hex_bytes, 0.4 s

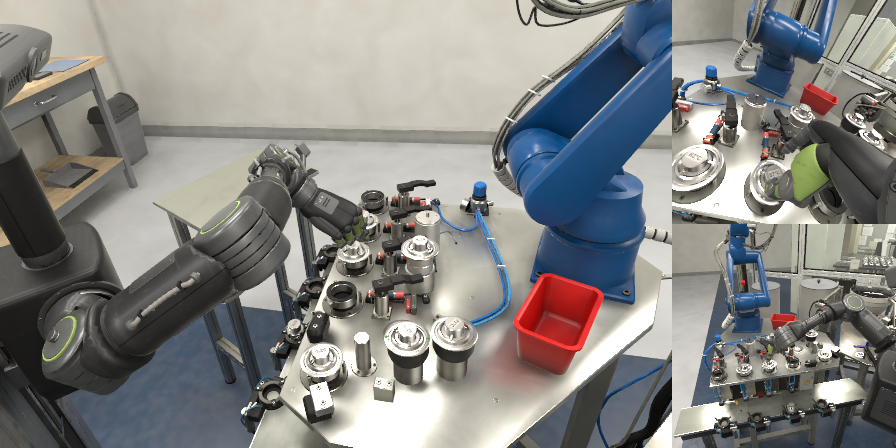R -18 549 781, 18 94 31, 86 0 -51, 29, tips 16 20 113, 17 80 113, 7 50 71, -12 46 63, -26 44 58. Camera 808, -5 56 83, 100 9 0

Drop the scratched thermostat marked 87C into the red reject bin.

7BB8008BC7E88017F6A53800800800800800800800800800800800800800800800
